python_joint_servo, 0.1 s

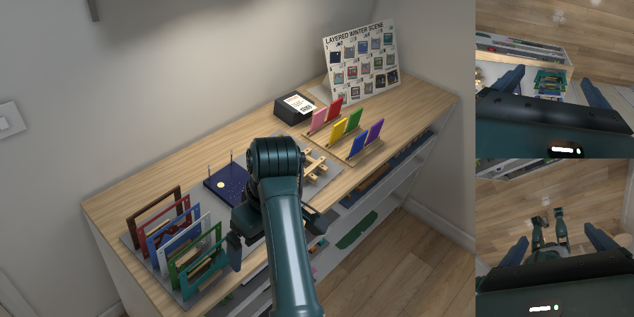R joints 126 34 -76 100 -51 115 -101, 328 -129 1234, 0 0 -100, 0 -100 0, 110. L joints 110 43 -82 72 -82 115 -148, 514 300 1148, 0 0 -100, 0 100 0, 110. Torso joints 365. Base. Camera 276 570 1694, 55 -47 -69, -63 -77 3
right.servo_j([2.205, 0.596, -1.322, 1.746, -0.883, 2.011, -1.760])
right.gripper.move(0.110)
left.servo_j([1.927, 0.752, -1.435, 1.259, -1.426, 2.007, -2.584])
left.gripper.move(0.110)
torso.move(0.365)
base.move(0.000, 0.000, 0.000)

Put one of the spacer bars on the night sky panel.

right.servo_j([2.203, 0.595, -1.323, 1.743, -0.886, 2.011, -1.764])
left.servo_j([1.926, 0.749, -1.437, 1.251, -1.428, 2.007, -2.589])
base.move(0.003, 0.000, 0.002)
